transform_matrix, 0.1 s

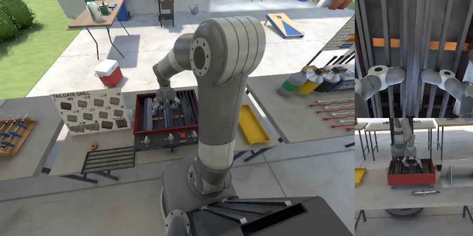R 518 69 162, -1 -1 -100, 13 99 -1, 24, tips 0 -26 159, 30 95 176, 0 21 161, -30 98 176. Base. Head -15 55. Camera 10 138 774, 55 -15 -82, -26 -97 0
matrix: -0.992 0.128 -0.005 0.518 0.128 0.992 -0.006 0.069 0.005 -0.007 -1.000 0.162; gripper: 0.024; thumb: 0.000 -0.026 0.159; index: 0.030 0.095 0.176; middle: 0.000 0.021 0.161; ring: -0.030 0.098 0.176
base: 0.000 0.000 0.000
head: -0.263 0.960

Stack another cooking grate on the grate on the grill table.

matrix: -0.992 0.128 -0.004 0.518 0.128 0.992 -0.005 0.069 0.003 -0.005 -1.000 0.168; gripper: 0.010; thumb: 0.000 -0.005 0.145; index: 0.030 0.094 0.176; middle: 0.000 -0.011 0.138
head: -0.265 0.959
